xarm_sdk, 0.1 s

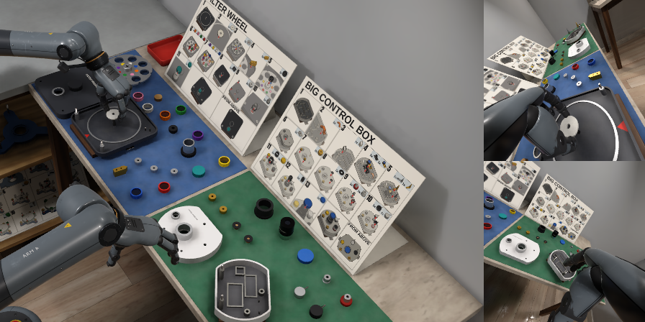R 465 -317 1073, 0 0 -100, 100 0 0, 96, tips 17 -13 122, 29 106 123, 6 107 125, -18 107 121. L 539 279 930, 0 0 -100, -64 77 0, 21, tips 17 -21 123, 26 -72 124, 6 -45 63, -14 -43 56. Base. Camera 291 -1117 2180, 30 64 -71, 93 -35 8
right.set_servo_cartesian([464.9, -317.2, 1073.1, -180.0, 0.0, 90.0])
right.set_gripper_position(850)
right.move_thumb(16.8, -12.6, 122.0)
right.move_index(29.1, 106.0, 123.5)
right.move_middle(5.6, 106.9, 124.6)
right.move_ring(-18.0, 106.8, 121.1)
left.set_servo_cartesian([538.8, 279.3, 929.5, -179.9, -0.2, -140.1])
left.set_gripper_position(186)
left.move_thumb(17.3, -20.9, 123.4)
left.move_index(25.8, -71.6, 124.5)
left.move_middle(5.6, -45.0, 63.2)
left.move_ring(-13.5, -42.7, 56.3)
base.move(0.0, 0.0, 0.0)

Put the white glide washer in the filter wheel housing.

left.set_servo_cartesian([538.9, 279.3, 925.4, -179.9, -0.2, -140.1])
left.set_gripper_position(51)
left.move_thumb(19.1, -30.5, 122.0)
left.move_index(24.8, -62.0, 122.5)
left.move_ring(-13.3, -41.9, 56.7)
base.move(-0.2, 0.0, 0.0)
